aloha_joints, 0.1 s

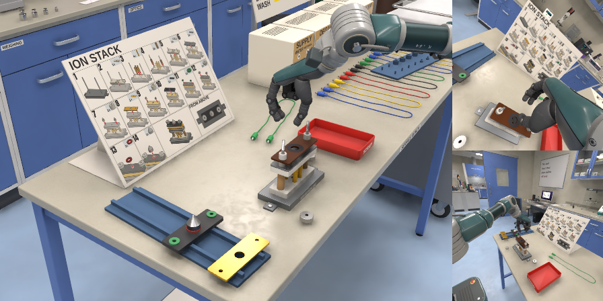R joints 109 91 -101 123 -112 70 -135, 462 -364 177, 1 0 -100, 98 -18 1, 26, tips 15 26 124, 24 68 125, 6 68 125, -10 41 66, -21 39 60. Torso joints 680. Base. Camera 167 528 636, 38 -78 -50, -90 -44 0
[1.904, 1.593, -1.758, 2.141, -1.951, 1.214, -2.348, 0.27, 0.015, 0.026, 0.124, 0.024, 0.068, 0.125, 0.006, 0.068, 0.125, -0.010, 0.041, 0.066, -0.021, 0.039, 0.060, 0.680, 0.000, 0.000, 0.000]

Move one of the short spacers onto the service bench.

[1.987, 1.705, -1.813, 2.087, -1.890, 1.192, -2.540, 0.24, 0.015, 0.029, 0.123, 0.023, 0.065, 0.125, 0.006, 0.065, 0.124, -0.010, 0.041, 0.066, -0.021, 0.039, 0.059, 0.679, 0.000, 0.000, 0.000]
